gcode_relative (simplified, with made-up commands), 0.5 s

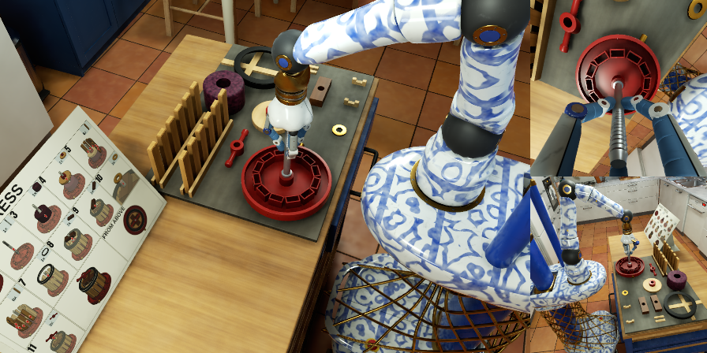R 403 84 153, -1 0 -100, -100 1 1, 10, tips 0 -13 147, 11 6 146, -11 6 146. Base. Camera 205 748 938, 22 -58 -79, -94 -35 0

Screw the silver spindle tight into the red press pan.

G91 G1 X0.0 Y0.2 Z0.7 A0.2 B-0.1 C-6.6 S0.0
